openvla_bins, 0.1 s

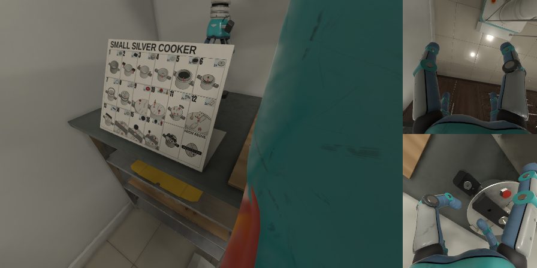R 58 -276 515, 0 79 62, -87 -31 39, 41, tips 0 -28 111, 96 0 109, 0 27 111, -94 0 110. L -344 254 -95, 0 79 61, 87 -31 40, 126, tips 0 73 123, 73 0 123, 0 -73 123, -73 0 123. Base. Head -60 38. Camera 292, 0 -79 -62

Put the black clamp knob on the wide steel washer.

128 128 128 128 128 128 84 128 128 128 128 128 128 128 128 128 128 128 128 128 128 128 128 128 128 255 128 128 128 128 128 128 128 128 128 128 128 128 105 128 128 128 128
